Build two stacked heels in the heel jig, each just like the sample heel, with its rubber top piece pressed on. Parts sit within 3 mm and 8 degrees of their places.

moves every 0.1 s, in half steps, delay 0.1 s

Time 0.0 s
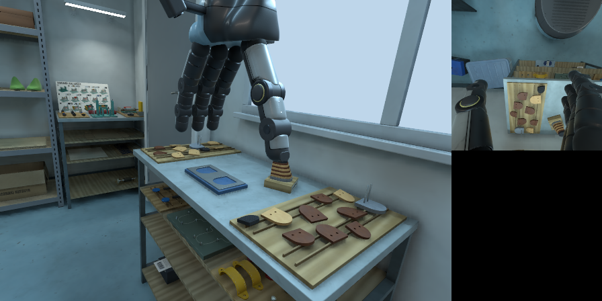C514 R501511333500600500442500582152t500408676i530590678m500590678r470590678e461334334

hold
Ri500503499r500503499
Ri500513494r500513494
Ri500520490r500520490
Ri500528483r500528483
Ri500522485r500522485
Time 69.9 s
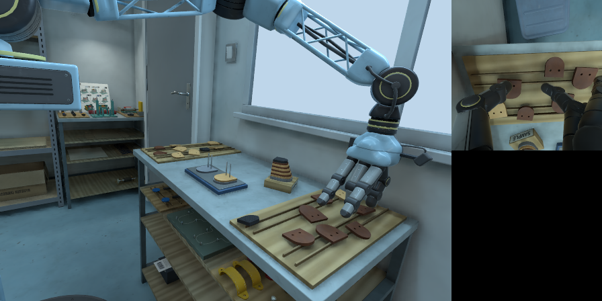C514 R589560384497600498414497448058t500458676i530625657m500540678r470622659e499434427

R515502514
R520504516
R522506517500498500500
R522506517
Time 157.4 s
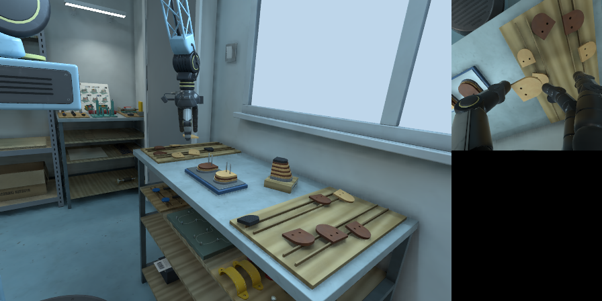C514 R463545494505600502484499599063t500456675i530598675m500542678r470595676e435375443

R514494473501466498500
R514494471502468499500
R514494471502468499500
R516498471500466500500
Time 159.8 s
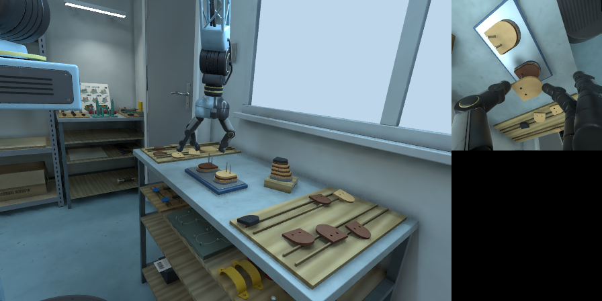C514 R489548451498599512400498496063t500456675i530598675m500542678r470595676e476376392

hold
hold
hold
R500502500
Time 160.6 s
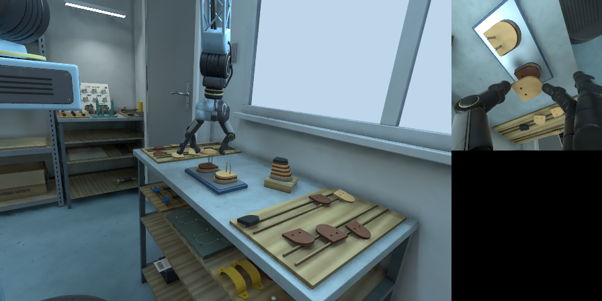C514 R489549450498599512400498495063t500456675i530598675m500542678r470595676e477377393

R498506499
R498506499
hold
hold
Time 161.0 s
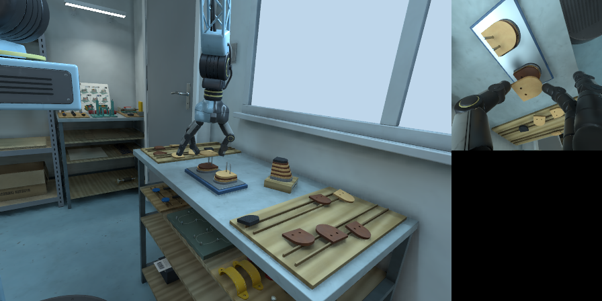C514 R488551450498599512400498495063t500456675i530598675m500542678r470595676e477377394

R501502498
R500504500
R500504500
R500504500
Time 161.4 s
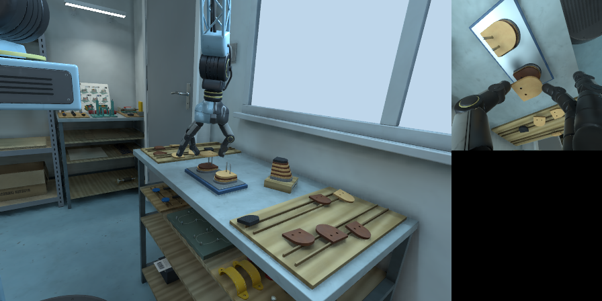C514 R488551450498599512400498495063t500456675i530598675m500542678r470595676e477378395

R500504500
R498506499
R498508499
R500508500
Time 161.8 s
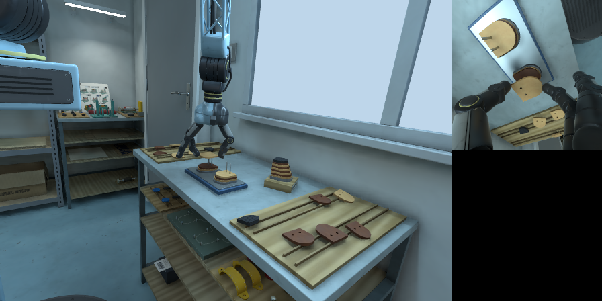C514 R488553450498599512400498495063t500456675i530598675m500541678r470595676e478378396

R500508500
R500506500
hold
hold
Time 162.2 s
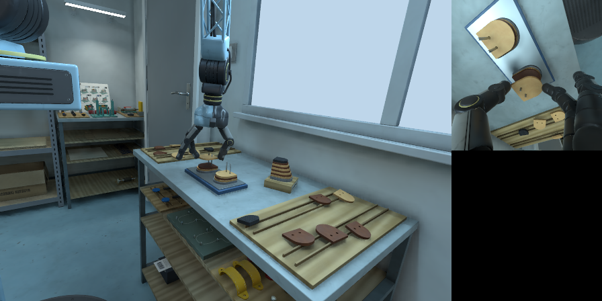C514 R488554450498599512400498495063t500456675i530598675m500541678r470595676e478379397

R500500500
hold
R499502502
R499506502
R500510500
R500510500
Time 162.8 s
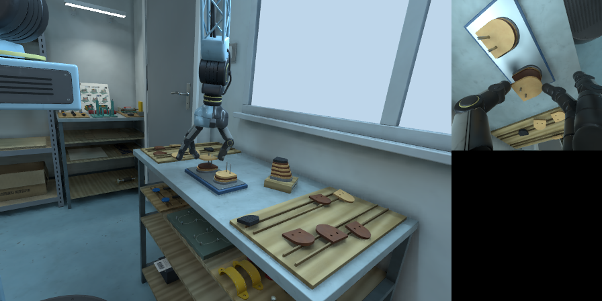C514 R488555450498599512400498495063t500456675i530598675m500541678r470595676e478380398

R500508500
R500510500
R500510500
R500510500
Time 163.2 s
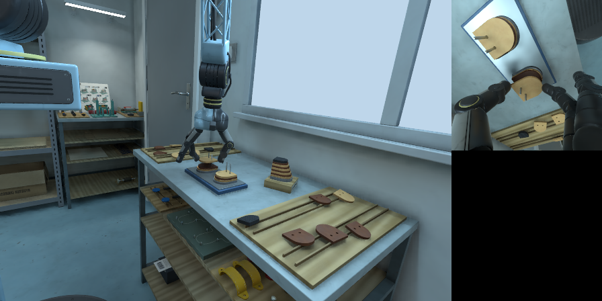C514 R488557450498599512400498495063t500456675i530598675m500541678r470595676e479381400

R500508500
R500508500
R500510500
R500510500
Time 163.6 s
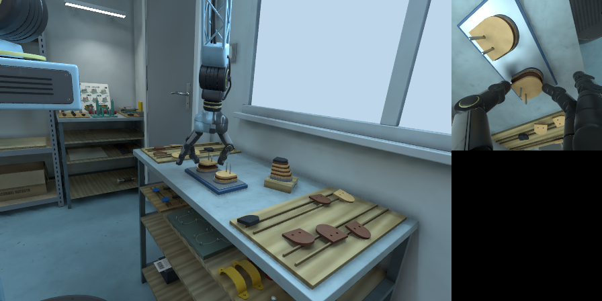C514 R488559451498599512400498495063t500456675i530598675m500541678r470595676e480383402

R500508500
R500506500
R500504500
R500504500
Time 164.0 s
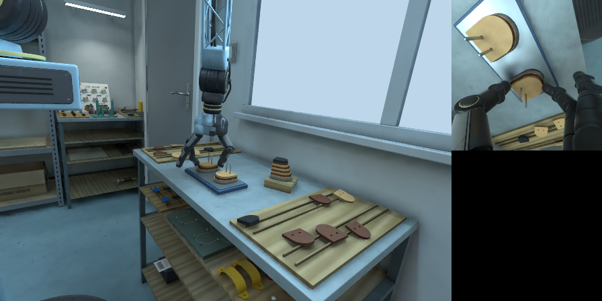C514 R488561451498599512400498495063t500456675i530598675m500542678r470595676e480384404

R500500500
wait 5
Rt500505500i500499500m500493499
Rt500502500m500497500
Rt500499500i500501500m500501500
Ri500501500
Rt500499500m500501500
Rt500499500m500501500
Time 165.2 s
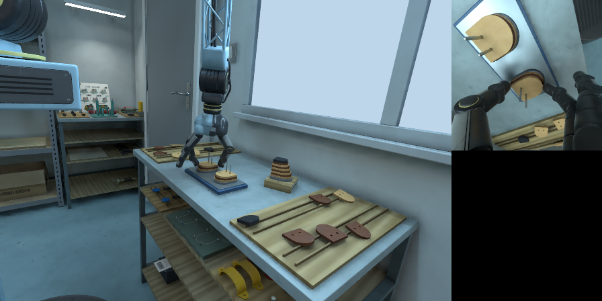C514 R488561451498599512400498495066t500454675i530598675m500544678r470595676e480384404

Rt500497500m500503500
Rt500494500i500507496m500505500r500509496
Rt500495500i500514491m500504500r500519490
Rt500497500i500519487r500520488
Ri500518487r500516489
Ri500513490r500512490
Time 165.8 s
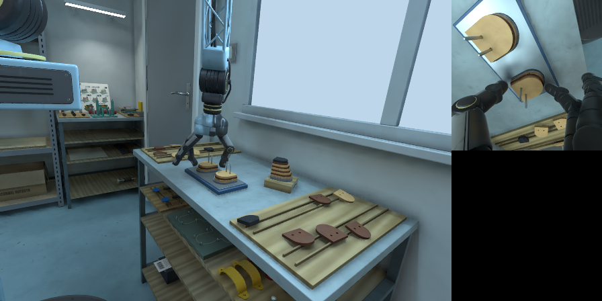C514 R488561451498599512400498495075t500450675i530613666m500548678r470613666e480384404

Ri500508494r500509493
Rr500506495
Ri500502498
R501498498r500501499
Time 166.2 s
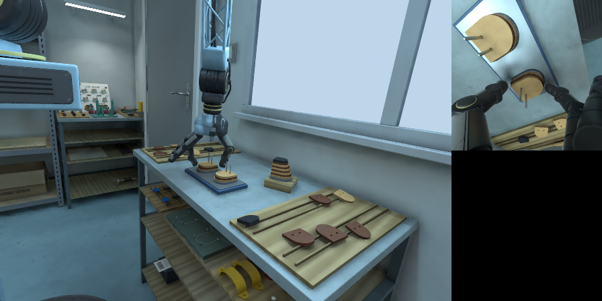C514 R488561451498599512400498495075t500450675i530624657m500548678r470624658e480384404

R501492498
R499480498
R499464498i500503497
R502450492i500503497
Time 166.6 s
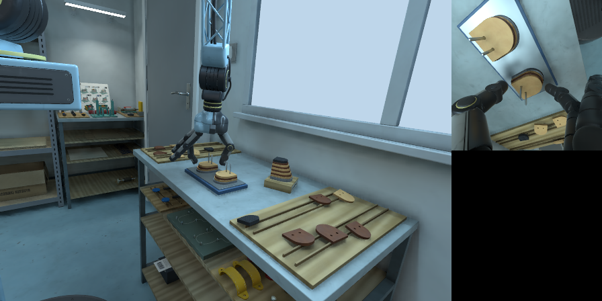C514 R488558450498599512400498495075t500450675i530620661m500548678r470624657e480382402

R514448479500506500500
R529454464498514499500i500503497
R540470447498520501500i500503497
R550484433498524501500i500503497
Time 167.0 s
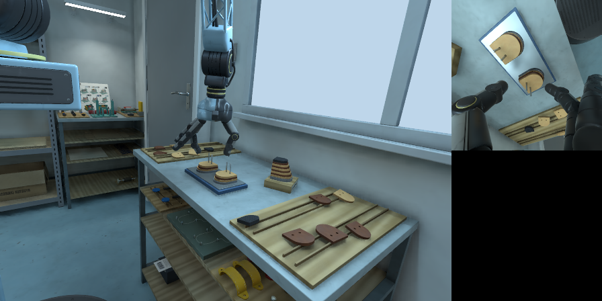C514 R493548445499599511400499502075t500450675i530619662m500548678r470624657e476375391

R553490429498526501500i500506494
R552488433498526501500
R550490433496526499500
R553492429496526499500
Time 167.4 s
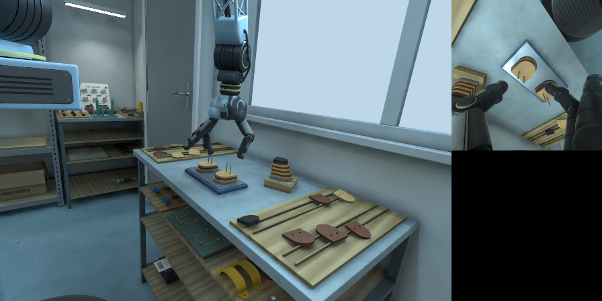C514 R504545429500600510402498522075t500450675i530619662m500548678r470624657e477374378

R557492431496526501500
R561492430496526501500
R560496432498528501500
R556500432498528501500
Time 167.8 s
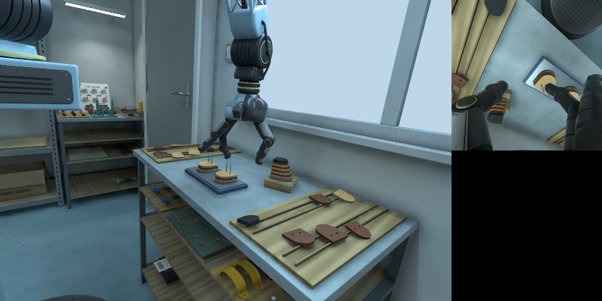C514 R516543414501600507409498541075t500450675i530619662m500548678r470624657e477374368

R557502431496528501500
R557504431496526501500
R557506431496526501500
R559506429496528501500
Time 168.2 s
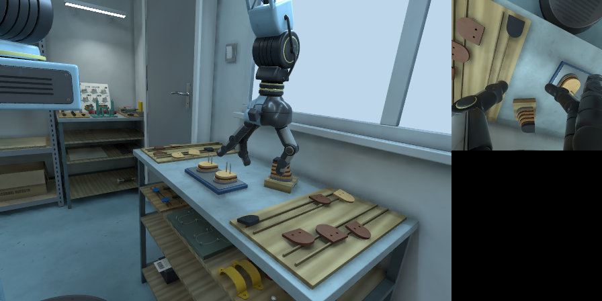C514 R529544399501600504419498559075t500450675i530619662m500548678r470624657e479376359

R560504434498526499500
R559504435498524499500
R560508434498522501500
R562512434498520501500
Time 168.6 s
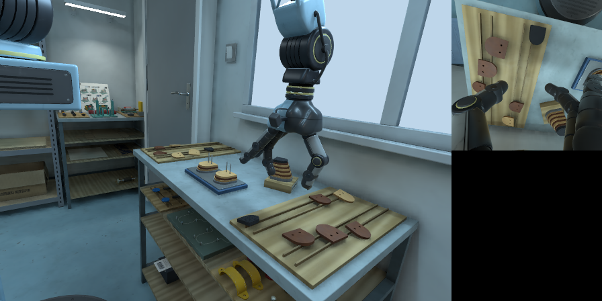C514 R542545384501600503432499574075t500450675i530619662m500548678r470624657e482380352

R564512435498518501500
R562512434498516499500
R553522442498514499500
R542534452498512499500
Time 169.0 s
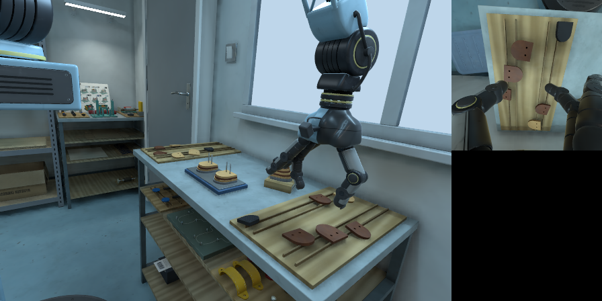C514 R555548369500600502443499582075t500450675i530619662m500548678r470624657e487387345

R527546468498508499500
R514552485498504499500
R507544498
R502528501
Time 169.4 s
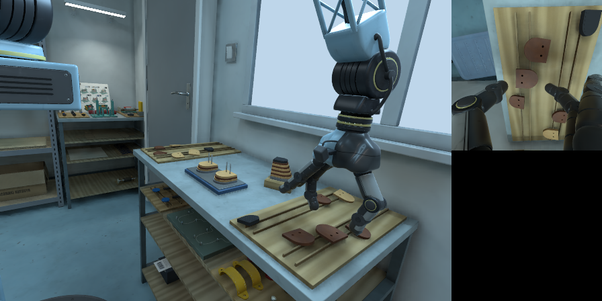C514 R561558363499600501447499585075t500450675i530619662m500548678r470624657e493396343

R500512500
hold
hold
hold
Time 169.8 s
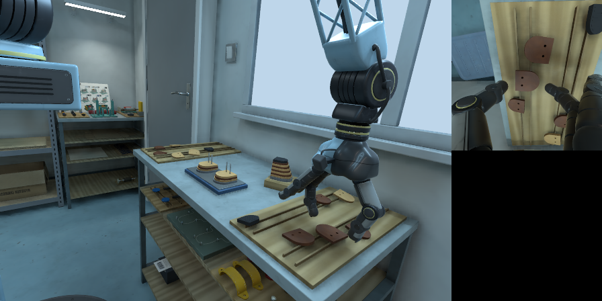C514 R561561363499600500447499585075t500450675i530619662m500548678r470624657e495399343

hold
Rt500502500m500499500
R498502501500502500500t500505500m500495500
R498506501
R498510501t500505500m500495500
R498512501t500501500m500499500
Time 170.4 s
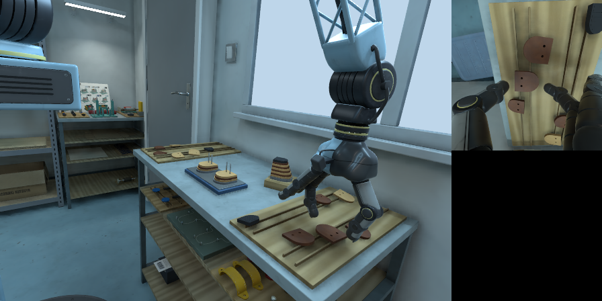C514 R561562364499600500448499585069t500453676i530619662m500545678r470624657e495399344

R497512503m500499500
R497512503t500503500m500498500
R498512501i500505496m500495499r500499501
R498510499t500500501i500506495m500499500r500501500
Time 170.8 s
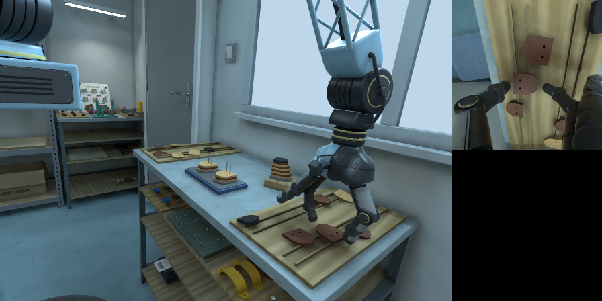C514 R560564364499600500448499585065t500455676i530619662m500543678r470624657e497401344

R500508500t500501500m500499500
R500508500t500501500
R500508500500502500500
hold
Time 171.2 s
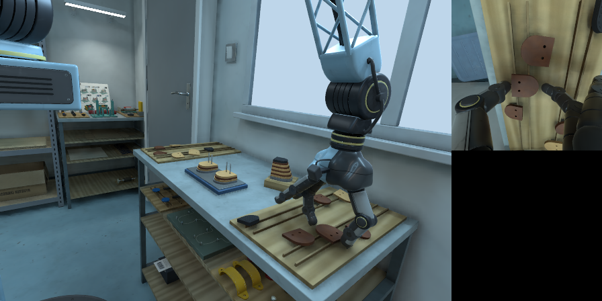C514 R560566364499600500448499585061t500456676i530624658m500540678r470624658e498402344

R500500500500500500500
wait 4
Rt500501500
R498500499t500502500m500498500
Rt500505500m500495500
hold
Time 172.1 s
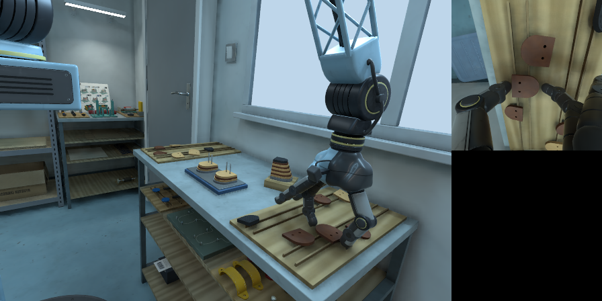C514 R560567364499600500448499586060t500457676i530625657m500540678r470623658e498402345

Rt500505500m500495500
Rt500501500m500499500
Rt500503499i500499501m500495499r500500499
Rt500506499i500495504m500490498r500496503
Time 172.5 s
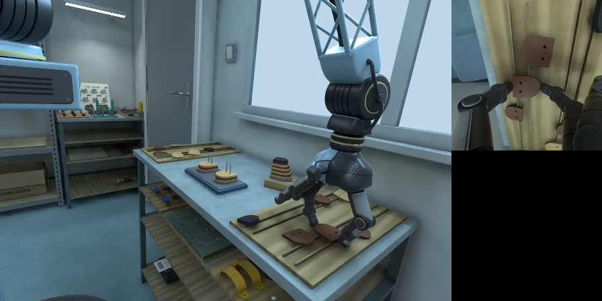C514 R560567364499600500448499586054t500460676i530625657m500537678r470623658e498402345

Rt500507499i500490508m500489498r500492506
Rt500507499m500489498r500493506
R500498500t500508499i500492506r500495504
R499490502i500492506r500497502
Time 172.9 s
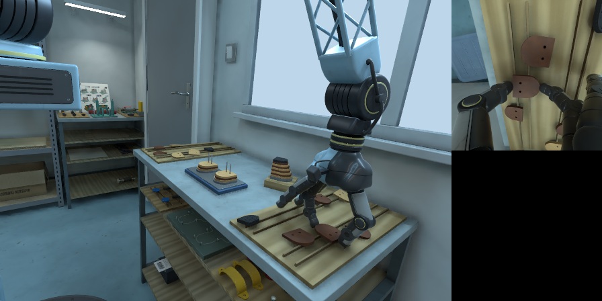C514 R560567364499600500448500586052t500460676i530616664m500535678r470612668e498402345

R499480504i500492505
R493466509500494500500i500492505
R487456517500488500500i500492505r500498501
R472452527502480501500i500492505r500497502
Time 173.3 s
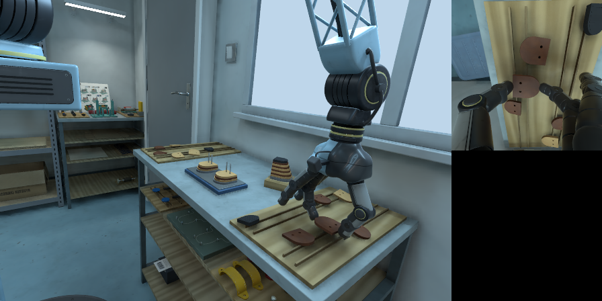C514 R559561365500600500446500584052t500461676i530606671m500536678r470609670e496399345

R463454535500472500500
R457458542500466500500i500497501r500496502
R457462550500466500500i500499500r500499501
R460470547499466502500
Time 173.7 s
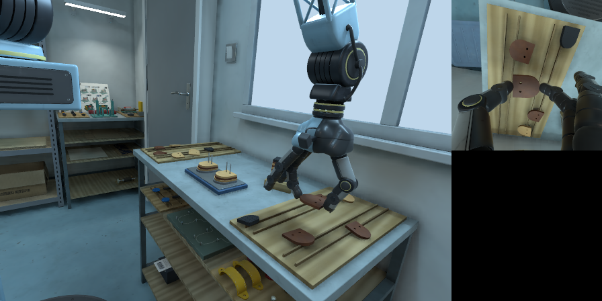C514 R551552374500600500429500570052t500461676i530599675m500536678r470604672e489390346

R461480545499466502500i500497501r500499501
R460486541500466500500r500502499
R458488540502466501500
R456490540501466502500i500498501
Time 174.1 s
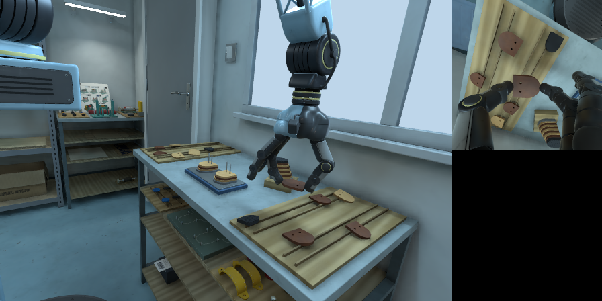C514 R542547383500600500413500549052t500461676i530597675m500536678r470605672e485384349

R456492540499466502500
R460492541500466500500
R462492541500466500500
R462492539500466500500
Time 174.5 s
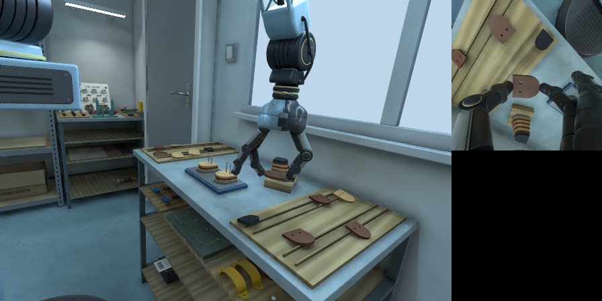C514 R533545392500600500403500525052t500461676i530595676m500536678r470606672e482380352

R464492542502466501500
R461490545501468502500
R461492545500468500500
R462496548500466500500
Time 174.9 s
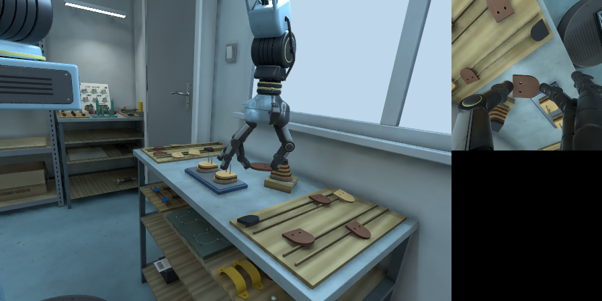C514 R524543402500600500400500499052t500461676i530595676m500536678r470606672e481378354

R461498551500466500500
R460500553500466500500
R460502555500466500500
R460500555502466501500
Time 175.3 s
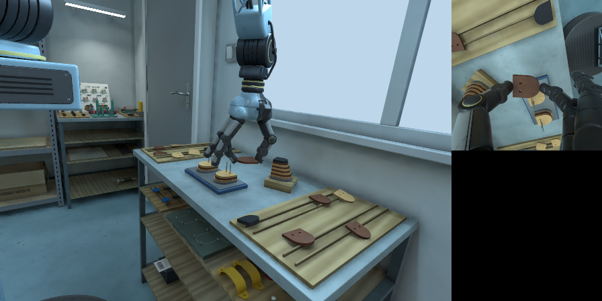C514 R516543413500600500404500473052t500461676i530595676m500536678r470606672e480377360

R460498553502466501500
R460500553500466500500
R463506552500468500500
R472516542500476500500
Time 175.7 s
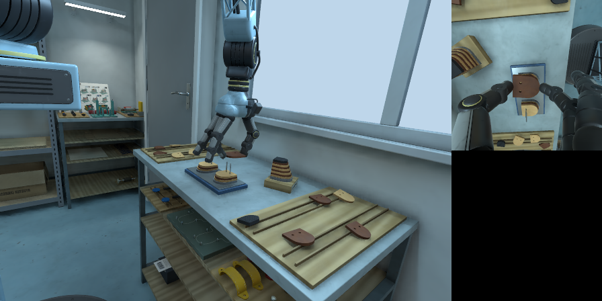C514 R507543425500600500414500449052t500461676i530595676m500536678r470606672e481377366

R482522526500484500500
R490522514502492501500
R496518507
R500510500500500500500
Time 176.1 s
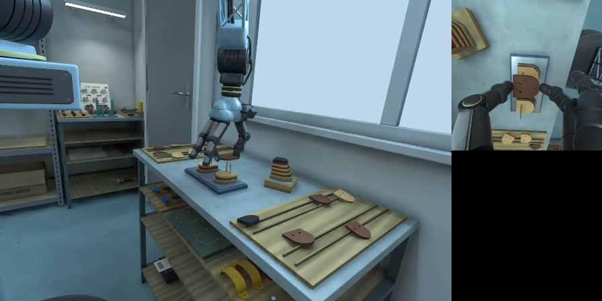C514 R504548430500600501420501440052t500461676i530595676m500536678r470606672e483380372

R500504500
hold
hold
hold
R500502500
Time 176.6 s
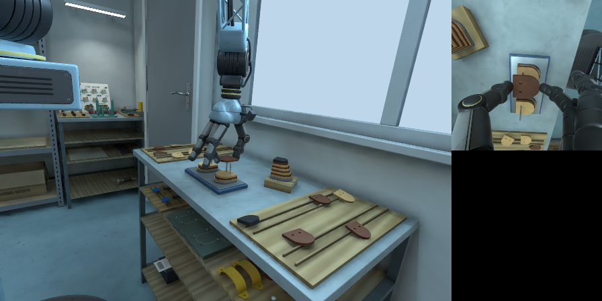C514 R504549430500600500420500440052t500461676i530595676m500536678r470606672e484381373

R501504498500498500500
R501506498
R501506498
R500506500
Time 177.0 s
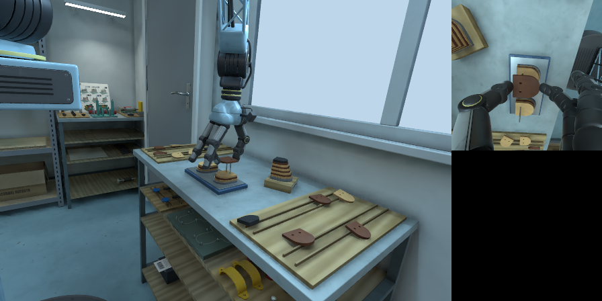C514 R504550430500600500420500439052t500461676i530595676m500536678r470606672e485381373

R498506499
R499504498
R499502498
R500502500
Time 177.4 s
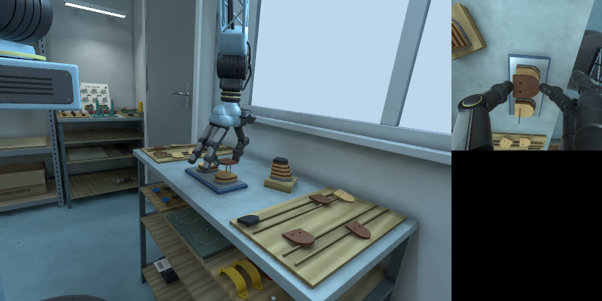C514 R503551430500600500420500439052t500461676i530595676m500536678r470606672e485382374

R500504500
R500504500
R500504500
R500504500
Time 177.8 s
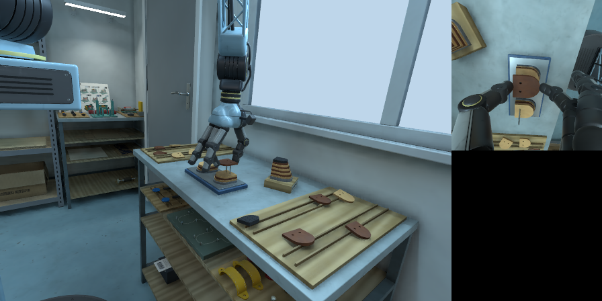C514 R503552430500600500420500439052t500461676i530595676m500536678r470606672e485382375

R500506500
R501506498
R501508498
R500510500
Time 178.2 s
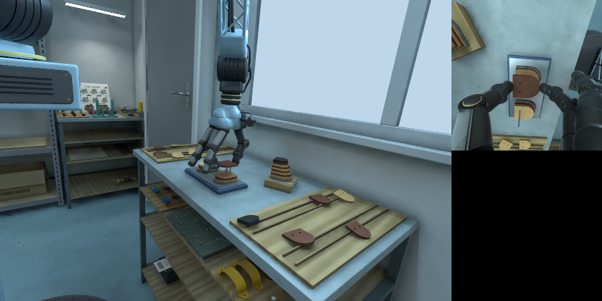C514 R504553430500600500420500439051t500461676i530595676m500536678r470606672e486383375

R498512501
R500510500
R501510498
R501510498
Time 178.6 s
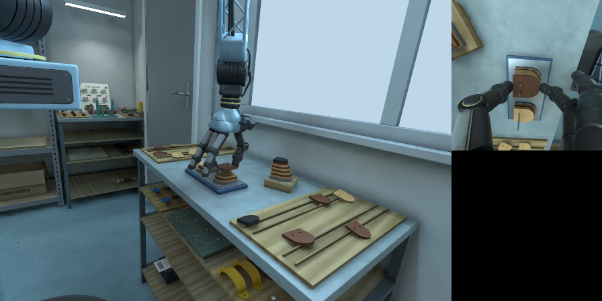C514 R504556430500600500420500439051t500461676i530595676m500536678r470606672e487384376

R500512500
R500512500
R500510500
R500510500
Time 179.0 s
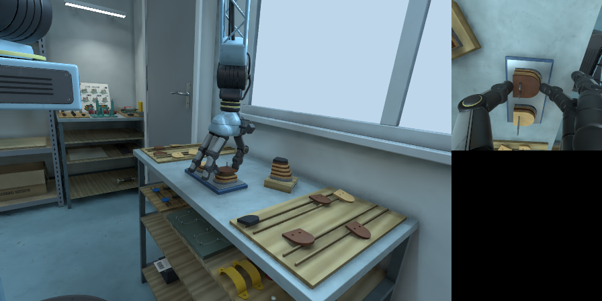C514 R504558430500600500420500439051t500461676i530595676m500536678r470606672e488386378

R500512500
R500508500
R499504502
R499502502
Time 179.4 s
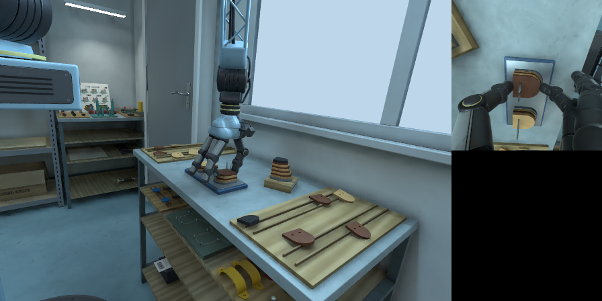C514 R504560430500600500420500439051t500461676i530595676m500536678r470606672e489387379

R499504502
R500500500
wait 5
Rt500504499m500494499r500501499
Rt500501500m500499500r500501500
Rt500499500m500501500
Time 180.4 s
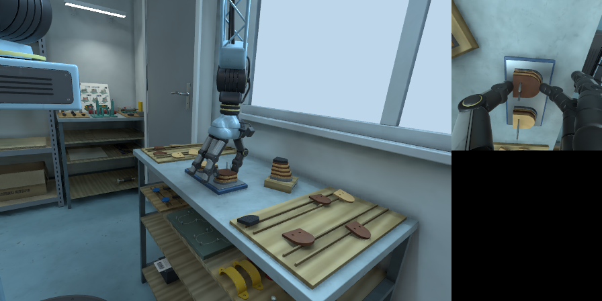C514 R503560430500600500420500439052t500461676i530595676m500536678r470605672e489387380

Rr500501499
Rt500499500m500501500
Rt500499500
R500500500499500502500t500495500m500504500
Rt500493500i500513493m500506500r500509494
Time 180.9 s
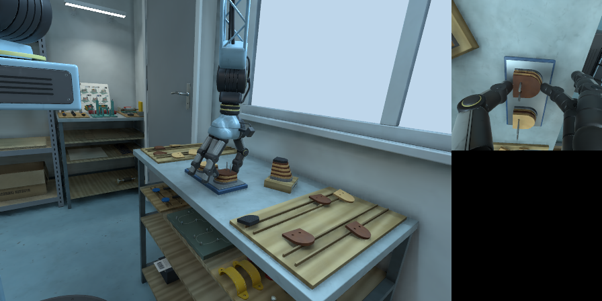C514 R503560430500600500420500439055t500459676i530595676m500538678r470606672e489387380

R500500500500500500500t500495500i500519489m500505500r500514490
Rt500498500i500520488
Ri500517488r500510492
Ri500512491r500507494
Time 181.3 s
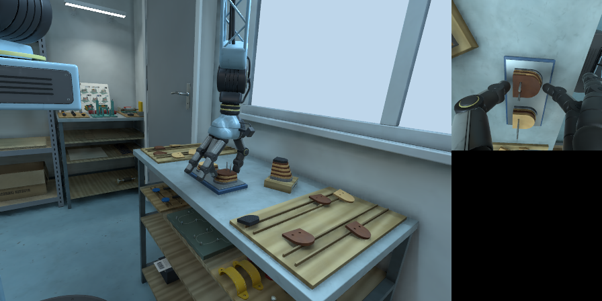C514 R503560430500600500420500439065t500455676i530614665m500543678r470618663e490388379

Ri500508494
Rr500503497
Ri500501499
R500496500i500502498
R502488501r500504497
